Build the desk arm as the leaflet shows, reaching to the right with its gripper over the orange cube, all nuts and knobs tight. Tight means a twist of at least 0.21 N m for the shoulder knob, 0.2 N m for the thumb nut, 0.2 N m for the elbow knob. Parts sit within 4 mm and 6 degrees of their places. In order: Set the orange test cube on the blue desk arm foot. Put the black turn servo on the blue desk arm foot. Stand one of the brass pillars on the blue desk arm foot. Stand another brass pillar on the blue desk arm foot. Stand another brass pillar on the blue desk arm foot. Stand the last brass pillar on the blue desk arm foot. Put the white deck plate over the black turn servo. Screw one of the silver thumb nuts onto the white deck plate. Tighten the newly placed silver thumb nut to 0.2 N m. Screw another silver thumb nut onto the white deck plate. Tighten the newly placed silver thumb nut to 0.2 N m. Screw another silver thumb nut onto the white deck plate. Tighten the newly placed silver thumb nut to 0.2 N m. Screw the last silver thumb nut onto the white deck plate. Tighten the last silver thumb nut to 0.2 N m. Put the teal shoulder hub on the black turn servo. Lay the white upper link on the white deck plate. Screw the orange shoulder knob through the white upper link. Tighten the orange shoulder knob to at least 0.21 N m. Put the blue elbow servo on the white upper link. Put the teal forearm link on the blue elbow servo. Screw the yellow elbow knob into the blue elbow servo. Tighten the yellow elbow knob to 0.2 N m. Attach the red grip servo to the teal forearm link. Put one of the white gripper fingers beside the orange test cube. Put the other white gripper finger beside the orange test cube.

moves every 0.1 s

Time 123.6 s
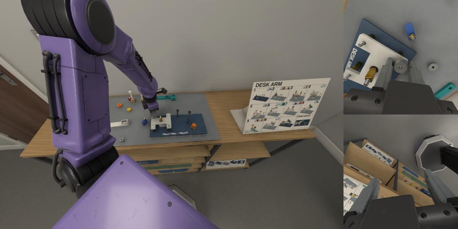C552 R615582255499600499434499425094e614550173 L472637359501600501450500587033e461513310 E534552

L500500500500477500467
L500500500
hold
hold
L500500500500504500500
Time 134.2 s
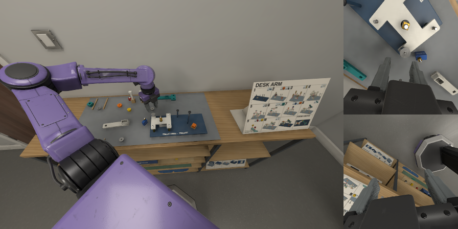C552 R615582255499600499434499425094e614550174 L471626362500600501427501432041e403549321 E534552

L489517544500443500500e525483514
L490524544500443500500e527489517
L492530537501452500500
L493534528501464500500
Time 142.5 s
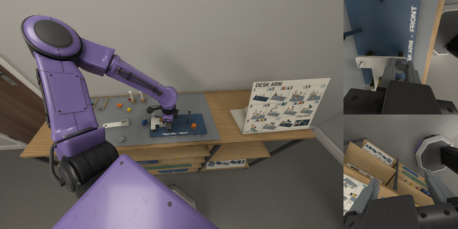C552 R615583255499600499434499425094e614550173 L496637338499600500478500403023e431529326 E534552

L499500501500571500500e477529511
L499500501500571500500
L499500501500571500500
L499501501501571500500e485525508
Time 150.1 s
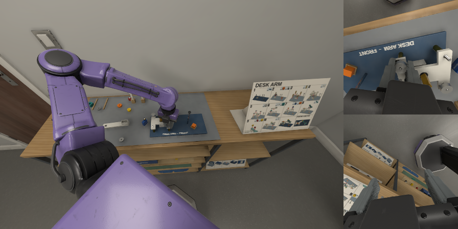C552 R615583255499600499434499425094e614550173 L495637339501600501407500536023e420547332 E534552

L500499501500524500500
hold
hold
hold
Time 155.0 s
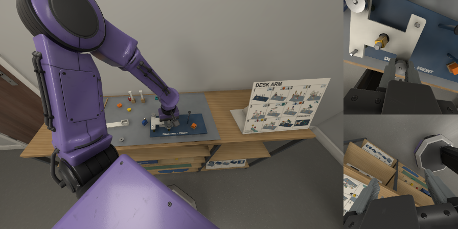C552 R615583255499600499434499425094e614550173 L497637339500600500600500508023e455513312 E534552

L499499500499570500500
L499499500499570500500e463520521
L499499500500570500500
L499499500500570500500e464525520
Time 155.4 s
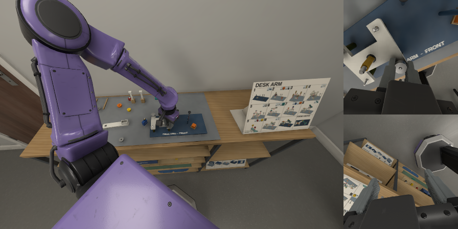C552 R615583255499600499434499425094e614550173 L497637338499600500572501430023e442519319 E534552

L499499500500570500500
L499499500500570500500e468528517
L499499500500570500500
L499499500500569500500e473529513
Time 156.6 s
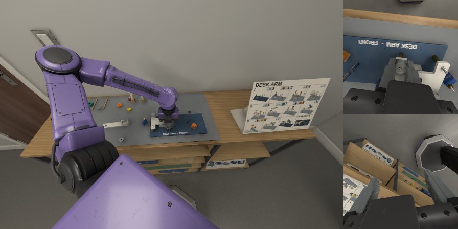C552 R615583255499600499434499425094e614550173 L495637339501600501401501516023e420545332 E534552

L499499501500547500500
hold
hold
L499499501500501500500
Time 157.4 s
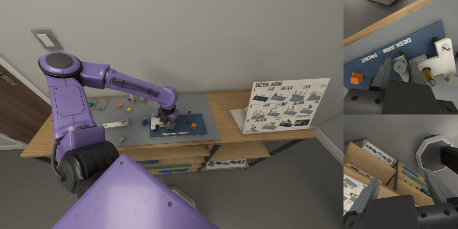C552 R615583255499600499434499425094e614550173 L495637340501600501416500555038e419549332 E534552

hold
hold
L501500499500495500500
L501500499500476500500
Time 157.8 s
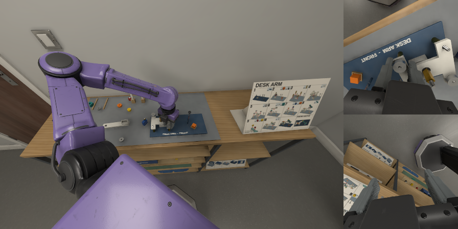C552 R615583255499600499434499425094e614550173 L495637340501600501415501552033e419549332 E534552

L500500499500453500500e506489498
L500500500500436500500
L500499500500430500500e510482496
L500499500500429500500
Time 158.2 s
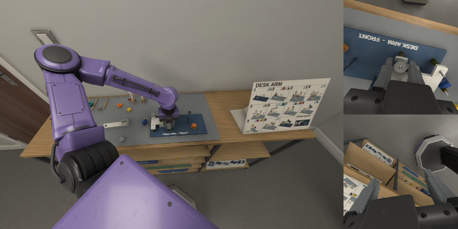C552 R615583255499600499434499425094e614550173 L495637339500600501402501482033e421544331 E534552

L500500500500429500500e513478494
L500500500500429500500
L500500500500429500500e518476492
L500499500499429500500
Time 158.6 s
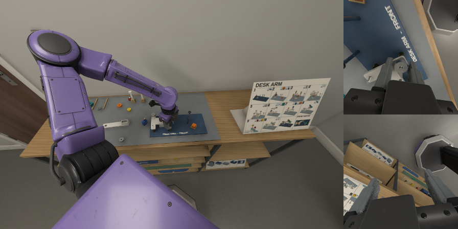C552 R615583255499600499434499425094e614550173 L496637338500600501449501414033e426535328 E534552

L500500499499429500500e521474489
L499500500499429500500
L500500500500429500500e526473486
L500500500500429500500
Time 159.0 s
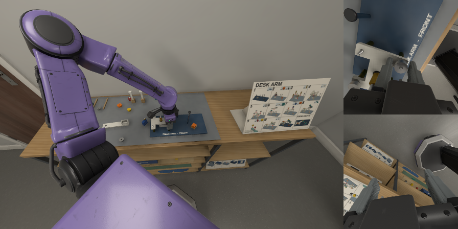C552 R615582255499600499434499425094e614550173 L496637338499600500522500402033e434526324 E534552

L500499500500429500500
L500500500500429500500e532477481
L500499500500429500500
L500500500500429500500
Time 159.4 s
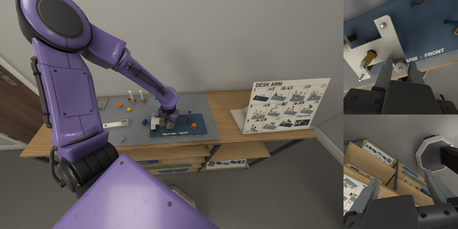C552 R615582255499600499434499425094e614550173 L497637339499600500593500463033e446517317 E534552

L499499500500429500500
L500500500500430500500e532487481
L500500500500430500500
L500500500500430499500
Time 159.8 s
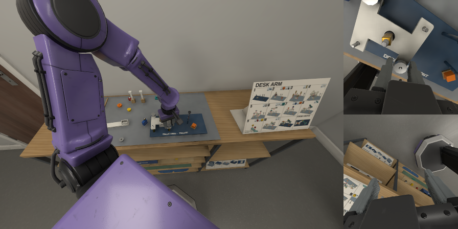C552 R615582255499600499434499425094e614550173 L497637339500600499593501536033e457512310 E534552

L500500500500433499500
L500500500500453500500
L500500500500476500467
hold
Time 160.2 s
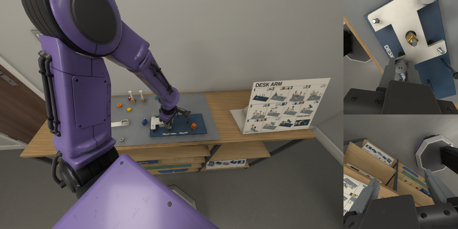C552 R615583255499600499434499425094e614550174 L496637340500600499554500584024e466511305 E534552

hold
hold
L500500501500505500500
L500500501500525500500e486502509
L500500501500548500500
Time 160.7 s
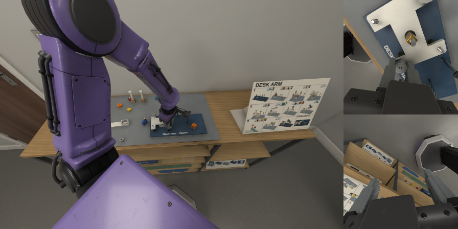C552 R615582255499600499434499425094e614550174 L496637340500600499560500580023e465511306 E534552

L500500501500566500500
L500500500500572500500
L500500500500574500500e463512523
L500500500499574500500
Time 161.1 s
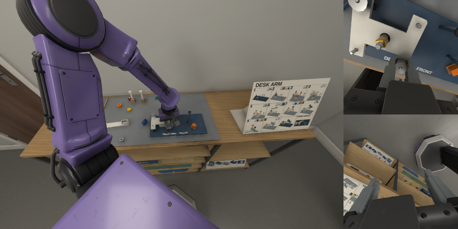C552 R615582255499600499434499425094e614550173 L497637339500600500599500510023e454513312 E534552

L500500500499573500500
L500500500499573500500
L499500500499573500500e462524521
L499500500499573500500
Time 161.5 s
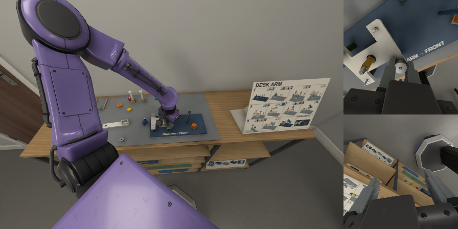C552 R615583255499600499434499425094e614550173 L497637338499600500571501429023e442520320 E534552

L499500500500573500500e464529519
L499500500500573500500
L499499501500573500500e471531516
L499499501500573500500
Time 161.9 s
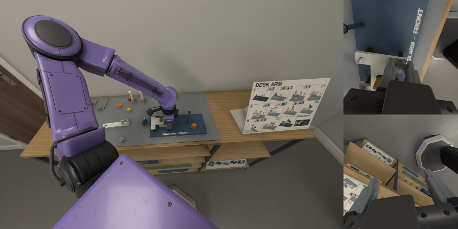C552 R615582255499600499434499425094e614550173 L496637338499600501490501400023e431530326 E534552

L499499501500573500500
L499499501500573500500e480528509
L499499501500574500500
L499499501500574500500
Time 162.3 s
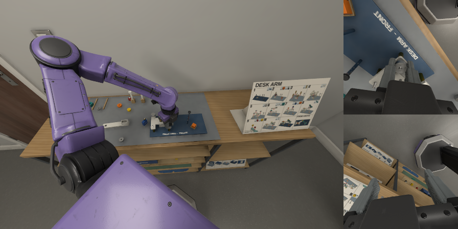C552 R615583255499600499434499425094e614550173 L495637338500600501417500444023e423539330 E534552

L499499501500574500500e487523506
L499499501500570500500
L499499501500549500500
L499499501500526500500
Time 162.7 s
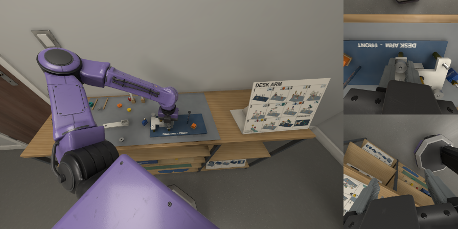C552 R615583255499600499434499425094e614550173 L495638339500600501401500514024e420546332 E534552

hold
L499499499500503500500
hold
L499499499500502500514
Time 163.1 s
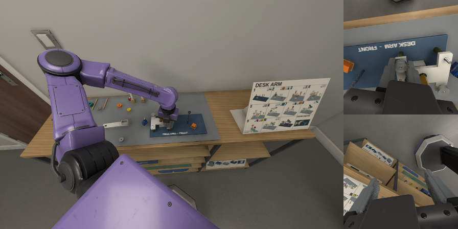C552 R615583255499600499434499425094e614550173 L495638339501600501404500527024e419547332 E534552

L499499499500501500509
hold
hold
L500498499
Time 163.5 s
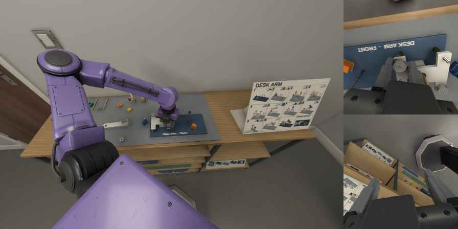C552 R615583255499600499434499425094e614550173 L495637339501600501404500528033e420547332 E534552

L500489499
L500478499e494496494
L500467500e493494492
L501462500
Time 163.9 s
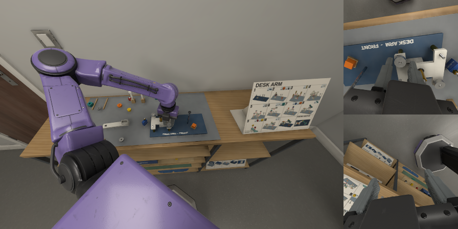C552 R615583255499600499434499425094e614550173 L495631339501600501404501528033e418545330 E534552

L501466500
L500475500
L500486500
hold
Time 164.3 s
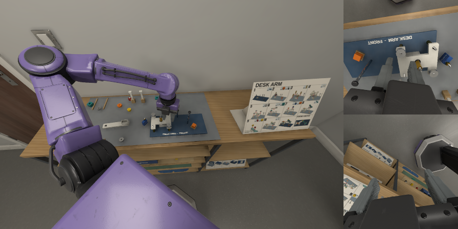C552 R615583255499600499434499425094e614550173 L495621339501600501404501528033e416543328 E534552

hold
hold
B499500500
B490500500
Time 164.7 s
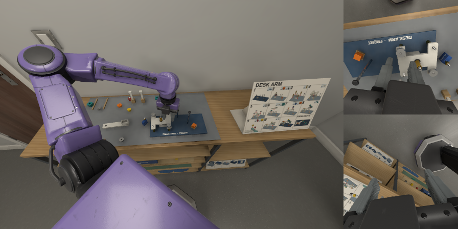C552 R615583255499600499434499425094e614550173 L495621339501600501404500528033e416542327 E534552

B475500500
B459500500
B451500499
B451500499
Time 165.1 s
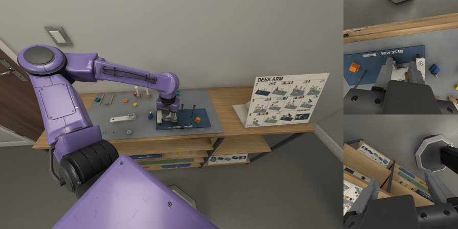C552 R615583255499600499434498425094e614550173 L495621339501600501404500528033e416542327 E534552

B461500500
B477500500
hold
hold
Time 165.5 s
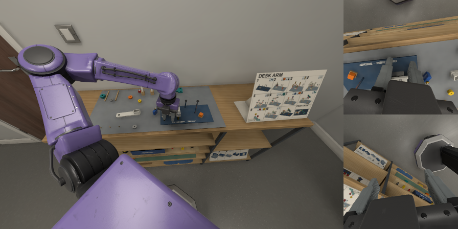C552 R615582255499600500434499425094e614550173 L495621339501600501404501528033e416543328 E534552

hold
hold
hold
L499499499
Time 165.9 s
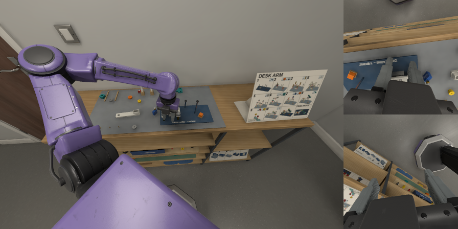C552 R615582255499600499434499425094e614550174 L495621339501600501404500528033e416543328 E534552

hold
hold
hold
hold
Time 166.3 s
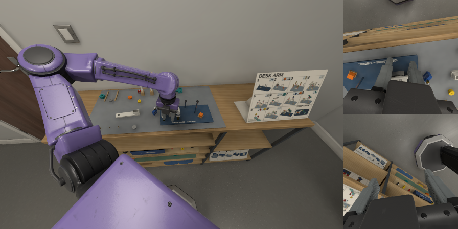C552 R615583255499600499434499425094e614550173 L495621339501600501404500528033e416542327 E534552

L484505501500484500508
L470510503500469500500
L461513504500461500500e459535486
L462513503500462500500e460545486
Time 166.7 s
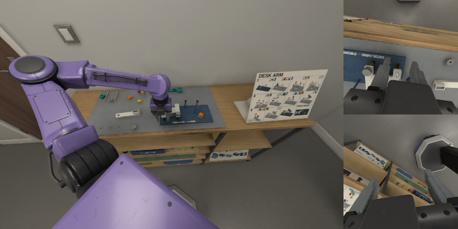C552 R615583255499600499434499425094e614550173 L487623340501600501400501501041e407547324 E534552

L464512503500464500500
L466512502500466501500
L469511501499467501500e474598480
L469511501499468501500e484599476
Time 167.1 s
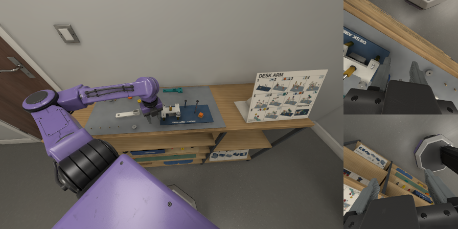C552 R615582255499600499434499425094e614550173 L475627341501600501410501456041e395573319 E534552

L467512503500467501500
L465512503500466502500
L458514503500458502500
L446517504500447501500
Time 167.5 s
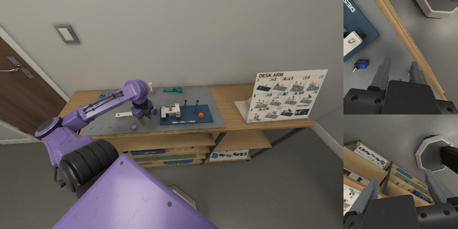C552 R615582255499600499434499425094e614550173 L465631341501600501432501427041e391596308 E534552

L439521505500440501500e487532440
L439522505500440501500e492525444
L453523504499454502500e497518459
L471523503499472502500
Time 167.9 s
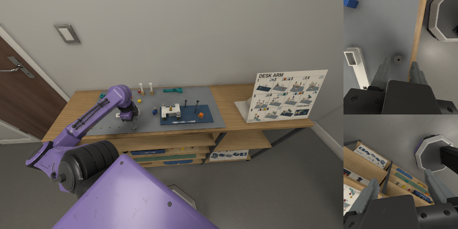C552 R615582255499600499434499425094e614550173 L446638343501600501493501400041e388606288 E534552

L487517501500488502500
L495510500500496501500
hold
L499501500
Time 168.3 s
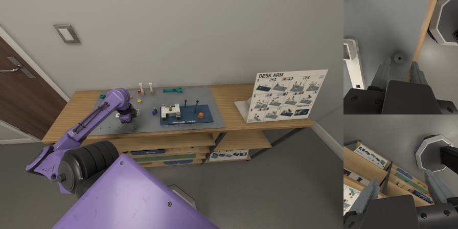C552 R615583255499600499434499425094e614550173 L443643344500600500504500400041e388609285 E534552

hold
hold
L501507501
L501518502
L501525503e503506496
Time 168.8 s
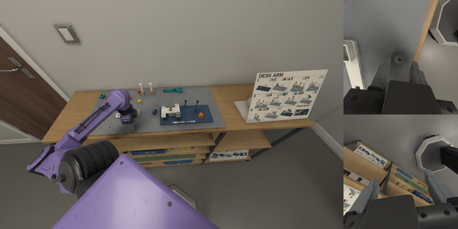C552 R615583255499600499434499425094e614550173 L443645344499600500504500400041e388610284 E534552

L501525502e502504495
L500517501
hold
hold
